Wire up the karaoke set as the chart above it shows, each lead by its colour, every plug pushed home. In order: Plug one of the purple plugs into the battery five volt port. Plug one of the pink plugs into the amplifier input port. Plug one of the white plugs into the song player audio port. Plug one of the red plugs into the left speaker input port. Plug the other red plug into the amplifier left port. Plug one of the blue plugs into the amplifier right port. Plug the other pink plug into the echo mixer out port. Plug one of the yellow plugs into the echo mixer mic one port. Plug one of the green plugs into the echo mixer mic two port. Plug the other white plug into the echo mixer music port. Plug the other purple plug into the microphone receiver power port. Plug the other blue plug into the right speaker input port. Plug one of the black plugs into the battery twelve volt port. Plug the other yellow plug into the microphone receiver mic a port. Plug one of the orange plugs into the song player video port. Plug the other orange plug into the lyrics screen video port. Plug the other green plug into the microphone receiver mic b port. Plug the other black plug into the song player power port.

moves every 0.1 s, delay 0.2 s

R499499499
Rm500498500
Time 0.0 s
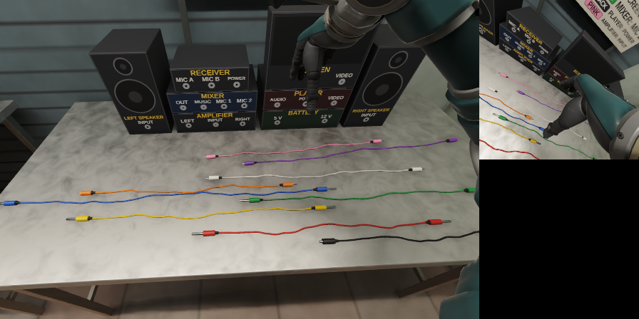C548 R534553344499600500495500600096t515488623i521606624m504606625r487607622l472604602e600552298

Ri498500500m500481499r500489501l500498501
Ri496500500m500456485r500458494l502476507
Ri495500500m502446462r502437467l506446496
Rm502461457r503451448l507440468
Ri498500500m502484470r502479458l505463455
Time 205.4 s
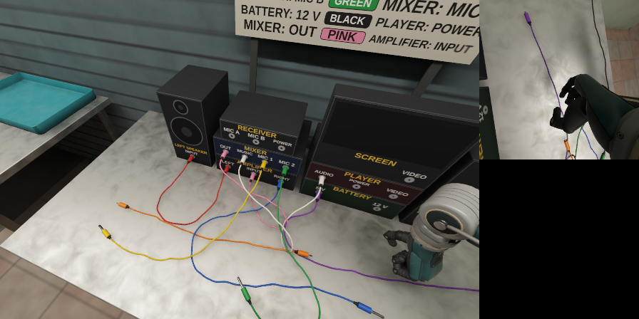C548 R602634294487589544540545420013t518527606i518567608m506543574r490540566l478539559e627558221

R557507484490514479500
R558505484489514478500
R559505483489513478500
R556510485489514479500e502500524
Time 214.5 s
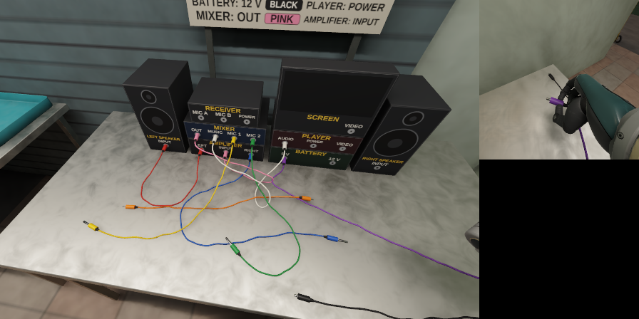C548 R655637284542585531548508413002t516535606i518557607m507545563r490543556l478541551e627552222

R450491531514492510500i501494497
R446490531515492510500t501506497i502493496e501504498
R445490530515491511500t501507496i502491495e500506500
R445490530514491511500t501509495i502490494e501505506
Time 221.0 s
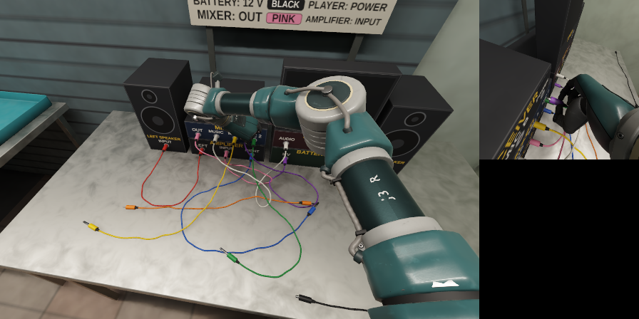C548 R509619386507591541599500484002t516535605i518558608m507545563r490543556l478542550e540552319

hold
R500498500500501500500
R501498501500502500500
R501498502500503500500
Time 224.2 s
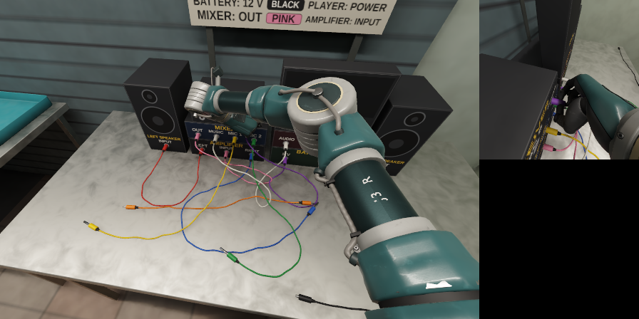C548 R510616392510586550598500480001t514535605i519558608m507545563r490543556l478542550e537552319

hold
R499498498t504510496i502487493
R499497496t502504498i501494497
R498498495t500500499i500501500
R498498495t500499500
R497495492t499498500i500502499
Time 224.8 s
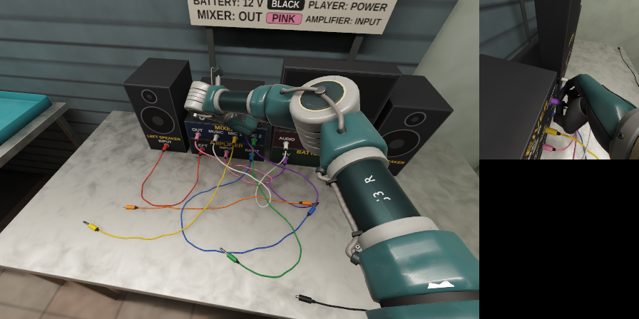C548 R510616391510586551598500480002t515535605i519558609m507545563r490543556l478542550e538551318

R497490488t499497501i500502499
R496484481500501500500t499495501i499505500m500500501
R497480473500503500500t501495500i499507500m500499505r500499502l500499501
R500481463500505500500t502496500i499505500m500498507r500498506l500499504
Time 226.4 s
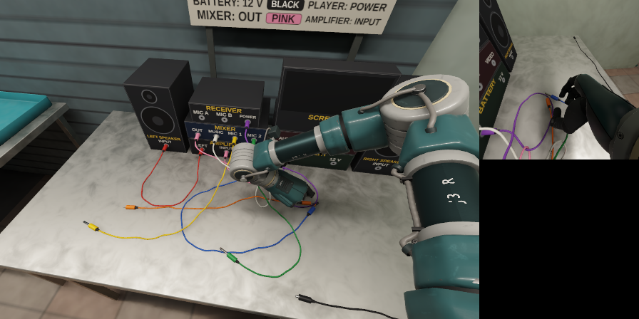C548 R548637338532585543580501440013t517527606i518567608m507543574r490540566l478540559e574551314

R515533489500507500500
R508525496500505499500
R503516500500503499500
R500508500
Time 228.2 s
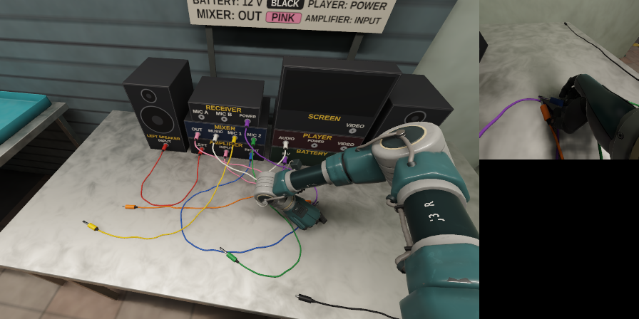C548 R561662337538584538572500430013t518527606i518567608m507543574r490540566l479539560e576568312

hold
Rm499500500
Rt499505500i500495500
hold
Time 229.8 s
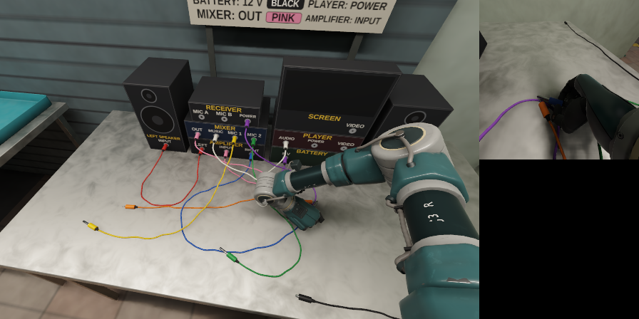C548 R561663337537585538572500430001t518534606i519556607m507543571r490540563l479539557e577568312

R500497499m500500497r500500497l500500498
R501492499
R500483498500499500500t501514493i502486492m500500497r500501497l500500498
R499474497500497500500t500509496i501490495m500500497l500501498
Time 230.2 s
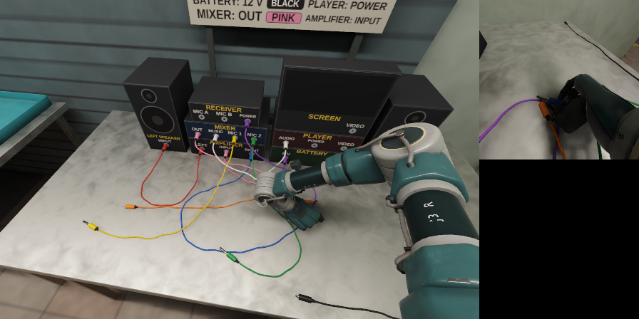C548 R561662337537585538572500430001t518534606i519557608m507543567r490540560l479540554e577567311

R505467498500494500500t500507496i501492496m500500497l500501498
R517463500500492500500m500501498r499501499
R533465504500490500500l500501499
R548471507500488500500m500501499r500501499e545477471
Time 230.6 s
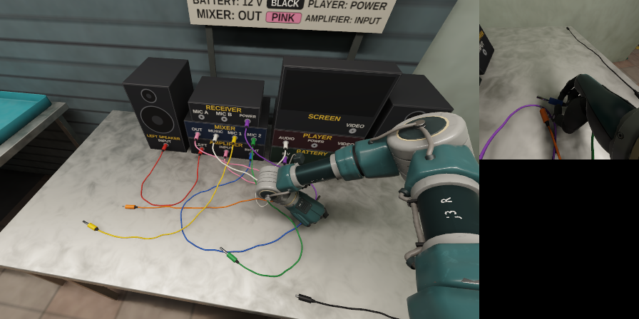C548 R563650337534585540576500435001t518534606i519557608m507544564r490541557l479541552e585557309

R555479509500487500500e551493461
R558486510500488499500t501508496i501491495r500502499
R558494511500488499500t501510495i501490494
R556501511500487500500t501511494i502488493
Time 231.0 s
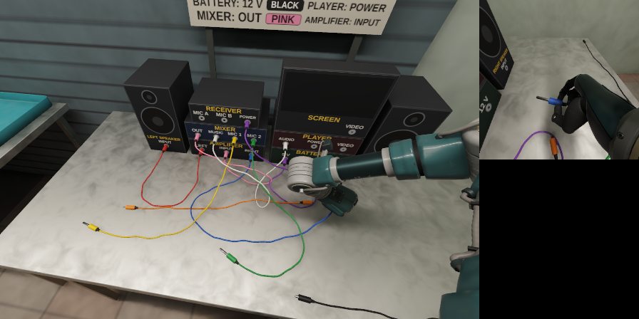C548 R584640340526585545587500450002t518534606i519557608m507545563r490542556l478542551e605551294

R555511510500487500500t501513493i503487492
R555521509501488499500t501514492i503486491
R551526511501489499500t501516491i503485490
R544526517500490500500
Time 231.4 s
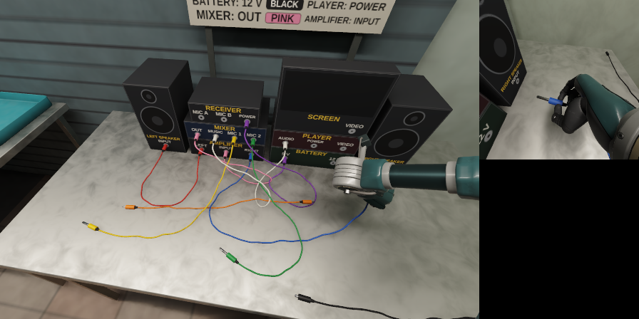C548 R608642346517586549594500467002t518534606i518556608m507545562r490543556l478542551e616552279

R532522523500491500500t502516491
R519517527500493500500
R509511526501495500500e497526502
R504506521501497500500
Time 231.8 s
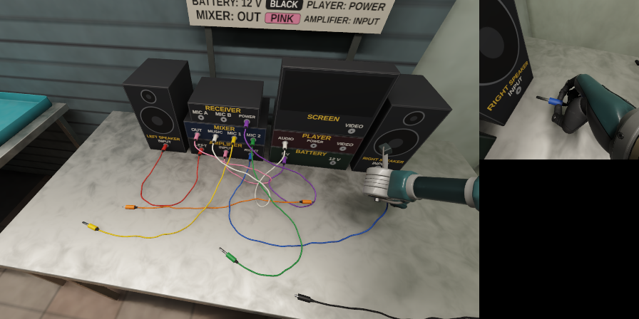C548 R625653354510586551598500481002t518534606i519557608m507545562r490543556l478542551e615556280

R505504510
R499500506501499500500t502514493i502486492
Rt501509496i501490495
Rt501507497i501492496
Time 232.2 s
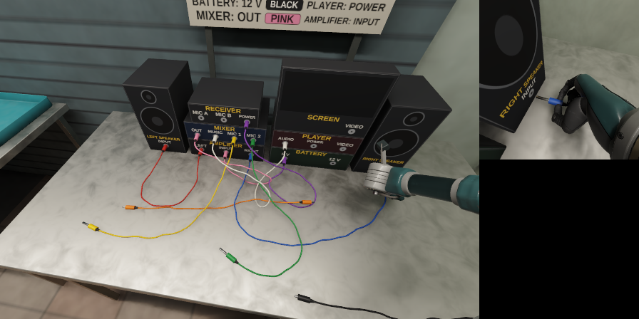C548 R628656362508586551599500485002t518534606i519557608m507545562r490543556l478542551e615563280

hold
hold
R501500501500501500500
R503501503500503500500
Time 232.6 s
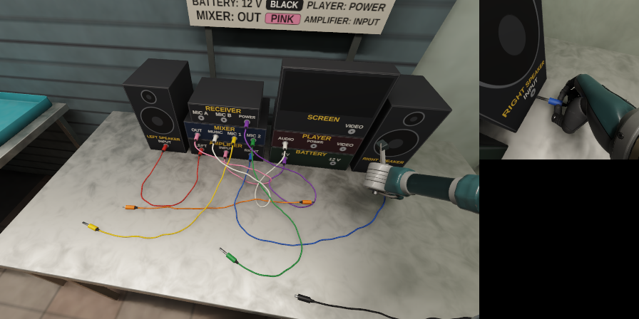C548 R628656362508585551599500485002t518534607i519557608m507545562r490543556l478542551e615563280

R503501504501503500500
R503501504501503500500
R502500504
R501500504
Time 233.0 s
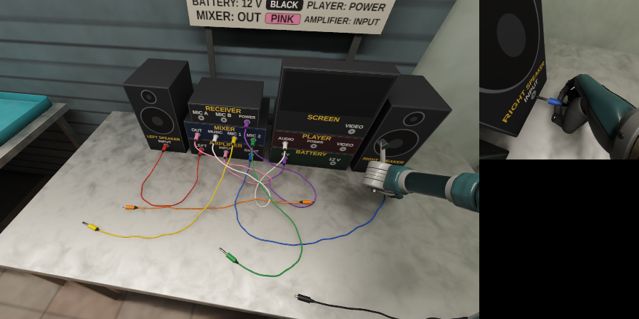C548 R629657363509585552598500482002t518534607i519556608m507545562r490543556l478542551e613564282

R500499503
R500499502
R499499501
hold
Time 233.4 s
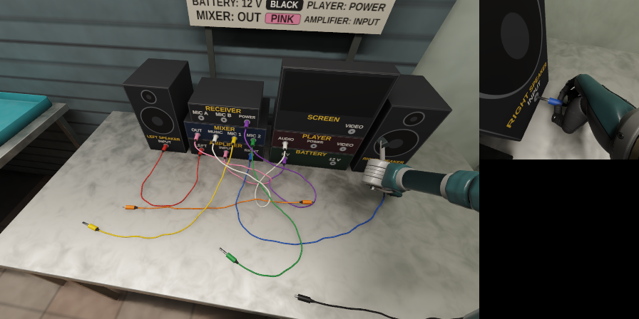C548 R630657366510585552598501481002t518534607i519556608m507545562r490543556l478542551e612564284

hold
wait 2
Rt501508496
R499497500t501509495i501491495
R498495501
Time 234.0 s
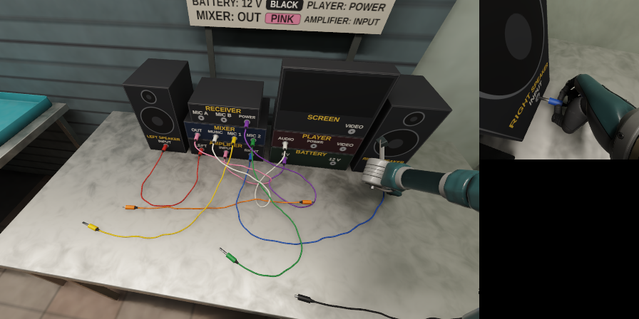C548 R630657366510585552598500481002t518534607i519556608m507545562r490543556l478542551e612564284

R498495501i502491495
R499497502
R499498503
R499498503
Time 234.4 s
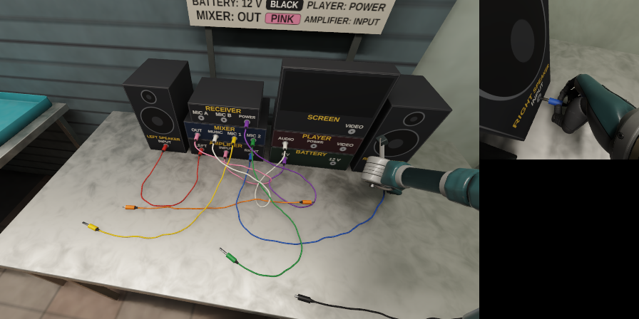C548 R630656367510585552598500480002t518534607i519556608m507545562r490543556l478542551e612564284

R500498504
R500499505t501509495i502490494
R500499506t502511494i502488493
R500498506t502513493i502487492
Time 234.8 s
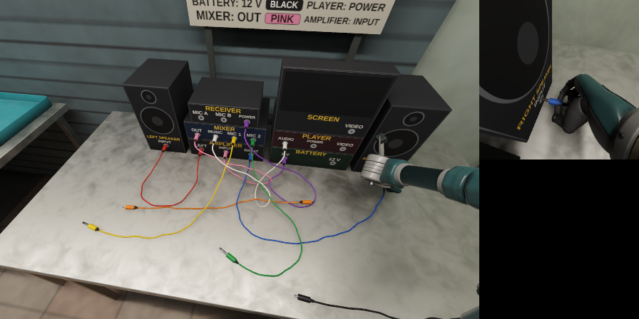C548 R630656369510585552598500480002t517534606i519557608m507545562r490543556l478542551e611564285

R499498505t502515492i501485490
R499498505t503517491i502483489
R498498506t504519489i504482488
R498498508
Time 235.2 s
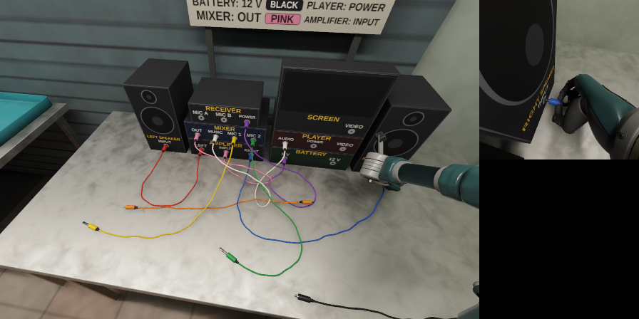C548 R630656370510585551598500480002t517534606i519557608m507545562r490543556l478542551e610565287

R498498509
R498498509
R498499508
R498499508
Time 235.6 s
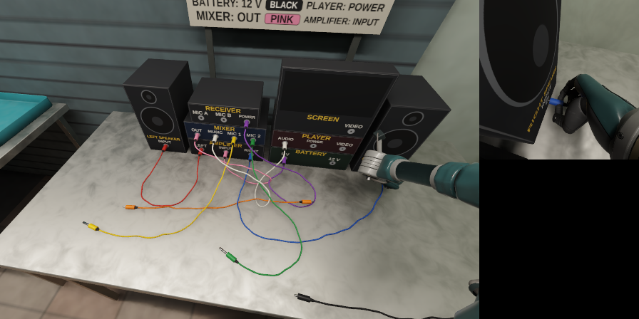C548 R630656372510585551598500480002t516534606i518557608m507545562r490543556l478542551e609565288

R498498508
R498498508
R498497508
hold
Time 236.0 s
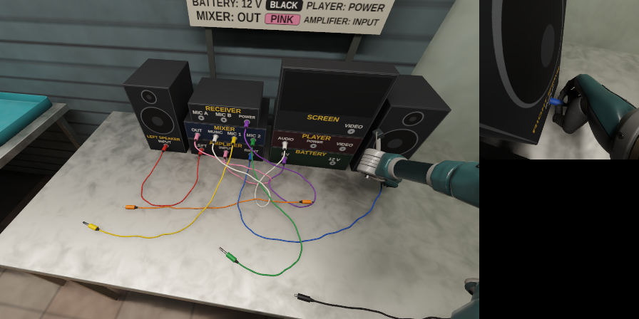C548 R630656374510585551598500480001t516535606i518557608m507545562r490543556l478542551e608566290

R498498508
hold
Rt504515492i504484490
R498498506t502507497i502493496
R498498504t500499500i500499500
R498498502i500501500
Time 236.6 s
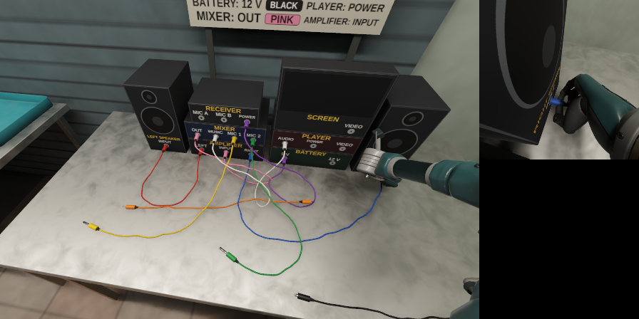C548 R630656374510585551598500480001t515535605i518557608m507545562r490543556l478542551e608566290

R497498499t500497501i499501500
R496495495t501497500i500501499
R496491491t501495500i500503499m500500501
R496485483500502500500t501494501i499507498m500499505r500499502l500500503
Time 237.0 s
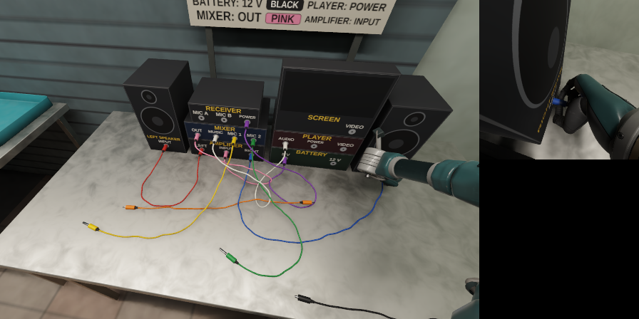C548 R630655373510585552598500480006t515532606i518561609m507545562r490543556l478542551e608565288

R496480476500504499500t501497501i499507499m500498507r500498506l500499504
R497478465500508499500i499504500m500499507r500499504l501498506
R500479454500514499500t501500500i500500501m500500506r500499506l500499503e517487475
R508481448500518500500i500499500r500499505l500500502e517490472
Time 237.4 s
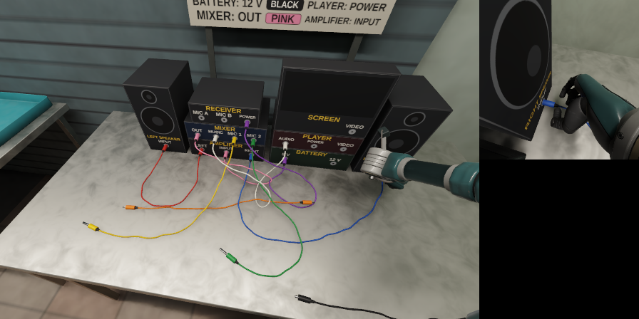C548 R629647364514585551597500474013t516527607i517568608m507543569r490541560l478541555e615560280

R517484446500520500500m500500503r500498503l500500502e516493471
R525488446499521500500r500500502
R529491447499521500500r500500501
R531492448500521500500
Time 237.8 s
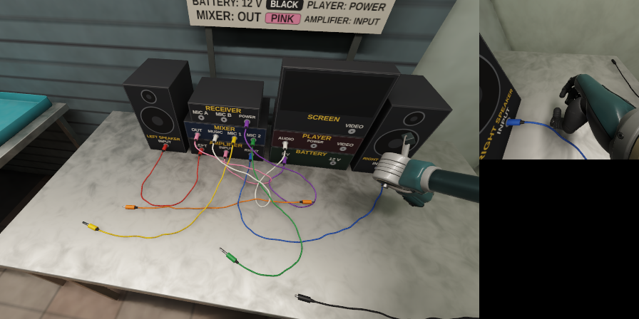C548 R636640341528585545585499448013t517527606i517567608m507543574r490540565l478540558e622556267

R532492448500521499500
R531494446500521499500l501499501
R529497444500521500500
R529500444500520500500
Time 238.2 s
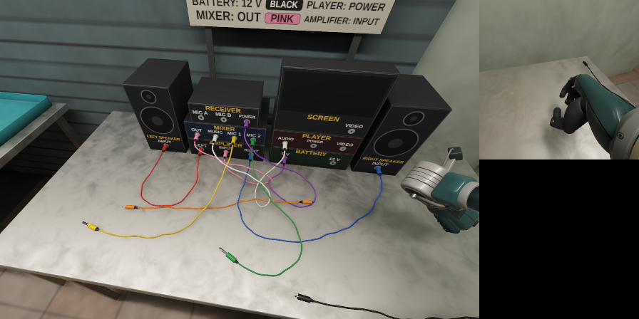C548 R650637318541585534565499424013t517527606i517567608m507543574r490540566l478540559e627557252

R530500446500520500500
R530501447500521500500
R528503447500520499500
R527504447500520499500e499501477
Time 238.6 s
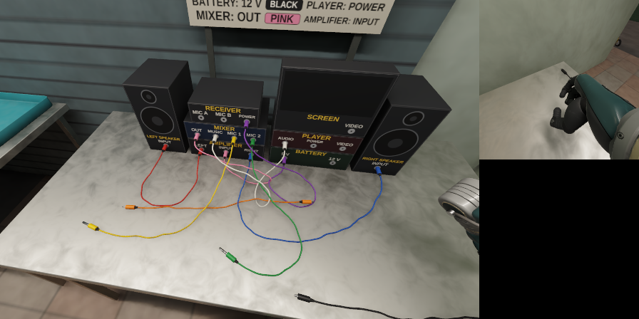C548 R663638295549585521539500408013t517527606i517567608m507543574r490540566l479539559e628557238

R527506447500520500500
R527509449500520500500
R528513452499519500500
R524516462499518500500
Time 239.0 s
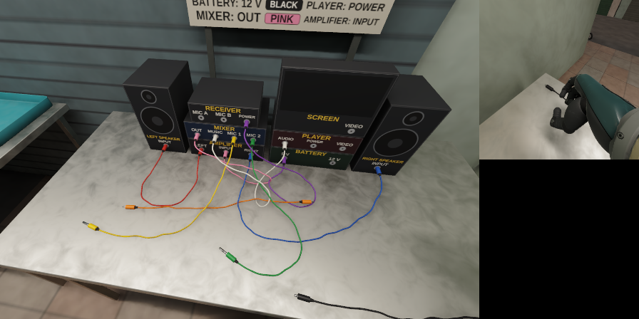C548 R676641272553585506510500401013t517527606i517567608m507543574r490540566l479539559e628557229

R517519473500516500500
R509518486500512499500
R503516494500508499500
R499510498500504500500
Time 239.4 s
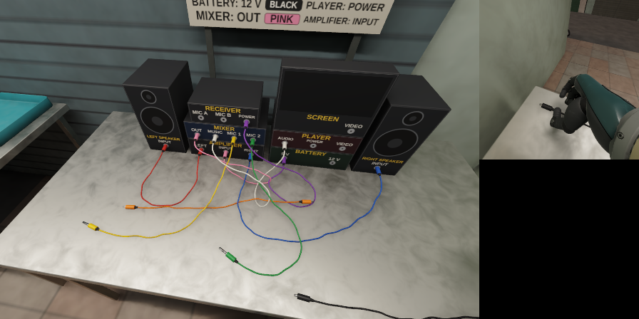C548 R684649259553584493487500401013t517527606i517567608m507543574r490540566l479539559e628557235

hold
hold
hold
hold
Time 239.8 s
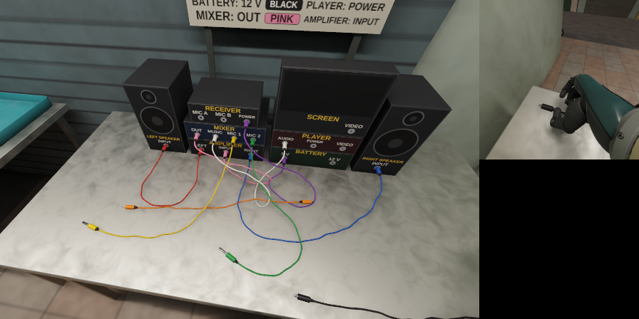C548 R684652258553584491483499401013t517527606i517567608m507543574r490540566l479539559e628558239

hold
R498499500
hold
R498499499
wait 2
R502503500
R506507500
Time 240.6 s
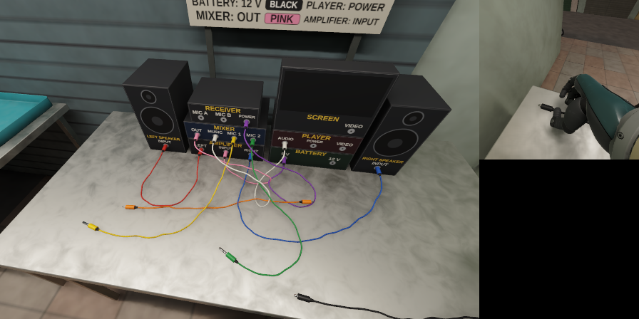C548 R684652258553584491483499401013t517527606i517567608m507543574r490540566l479539559e628558238

R510513500500499500500
R513517499
R511518499e495513526
R506516499e495516518
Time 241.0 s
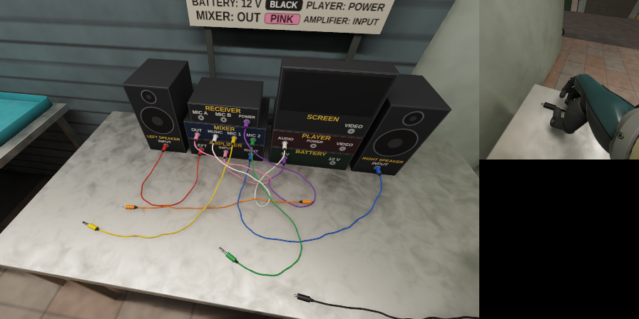C548 R688657259553584491484499401013t517527606i517567608m507543574r490540566l479539559e627560247

R502511498
R500506496
hold
Rm499501501
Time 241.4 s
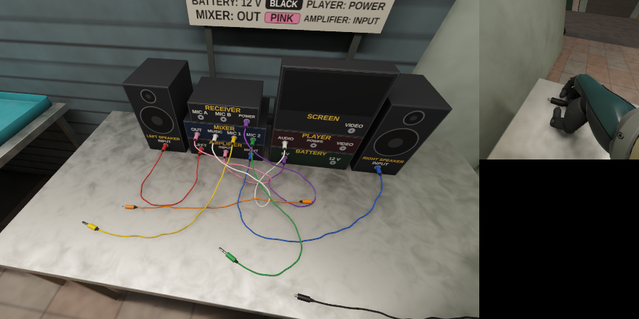C548 R691663258553584491484499401013t517527606i517567608m507543574r490540566l479539559e626564251

hold
hold
hold
hold
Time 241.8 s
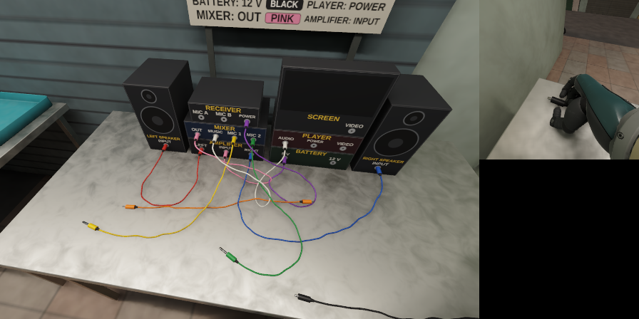C548 R691663258553584491484500401013t517527606i517567608m506544574r490540566l479539559e626564252

Rt500505500i501495500
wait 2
Ri500495500
Ri500495500
Rt499502500i500495500
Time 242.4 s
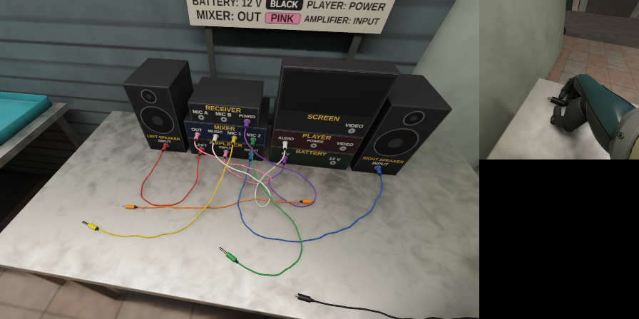C548 R691663258553584491484500401007t518532606i518562608m506544573r490540566l479539559e626564252

Rt500503500i500500501
Rt500501499i500498499
R499497500t501507497i502492496m500500498r500500498l500500498
R499491499500499501500t501512493i502487492m501500497r500500497
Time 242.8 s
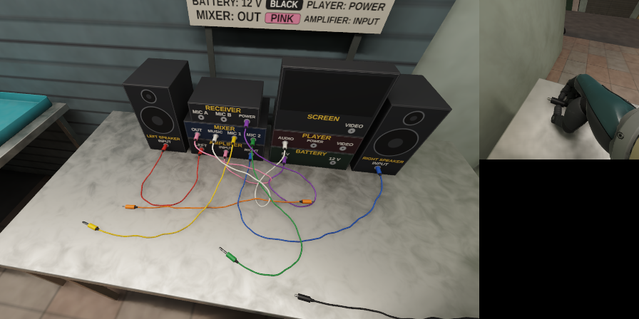C548 R691663258553584491484499401004t518533606i518559608m506544574r490540566l479539559e626564252

R499480498500497500500i502488493r500500497l501500497
R499470497500494500500t500507497i501493497m500500497r500500497
R491466504501490500500t500504498i501495497m500500497r500500497l501501498
R478467516500485500500t501506497i502493496m500500497r500500497l500500498e503483465
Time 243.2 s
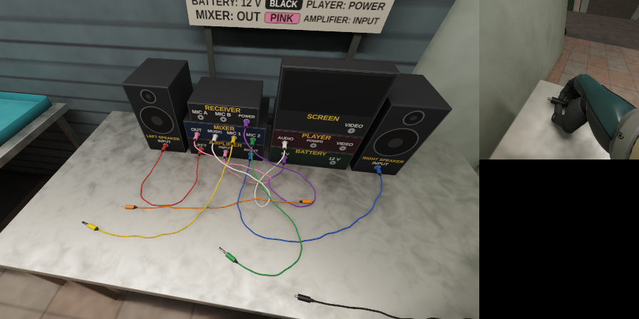C548 R691657258553585493488499401001t518534605i518557607m507544571r490540563l479539557e628559243

R465472529500482500500t501508496i502491495m500500497r500500497l500500498
R456480538500481500500t501509495i502489494m500500497l500500498
R452485542500482499500t501511495i502488493m500500497r500501497l500501498
R452487542500483499500t501512494i502487492m500500497l500501498
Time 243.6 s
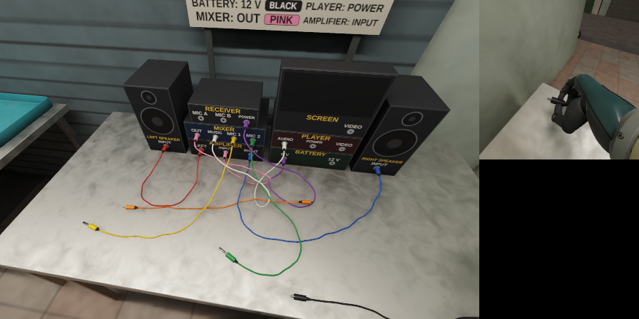C548 R681645267552585505510500401001t518535605i519558607m507544567r491540559l479540554e628555231

R453490543500483500500m500501498
R454493544500483501500t503515493i499486492r499501499l500501499
R453496544500483500500t503513494i500487493m500501499l500501499
R453498544500482500500t502508496i500491496r499501499
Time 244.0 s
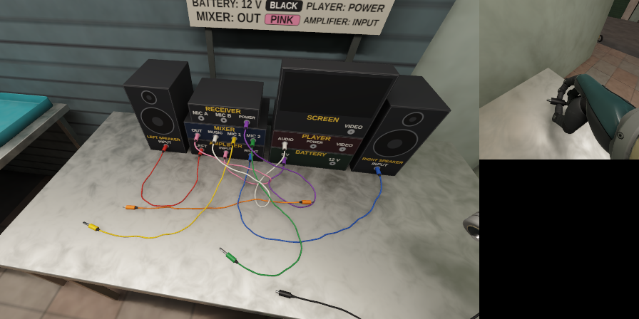C548 R661640286549585519536500407001t517535605i521557607m507544563r491541557l479541552e628555235

R452499543500482500500t502506497i501493497r500501499
R452498541500483500500r500502499
R452498541500483500500
R453500541500483500500
